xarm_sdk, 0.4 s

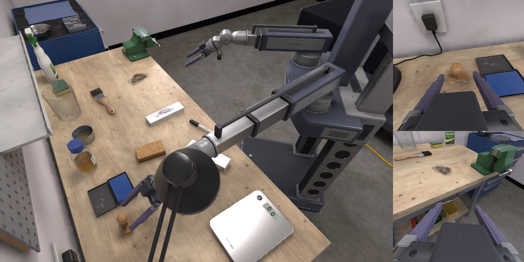R 668 -83 65, 81 11 -57, 14 -99 0, 80. L 641 795 56, 60 52 -61, 66 -75 0, 72. Camera 377 1038 762, 14 -66 -74, -98 -21 0
right.set_servo_cartesian([667.7, -83.2, 65.4, 179.6, -54.9, 8.5])
right.set_gripper_position(850)
left.set_servo_cartesian([641.4, 794.6, 56.4, 179.6, -52.4, 41.7])
left.set_gripper_position(761)

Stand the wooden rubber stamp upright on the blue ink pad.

right.set_servo_cartesian([667.9, -82.9, 65.4, 179.7, -54.9, 8.4])
left.set_servo_cartesian([663.0, 814.6, 52.4, 179.7, -51.5, 41.6])
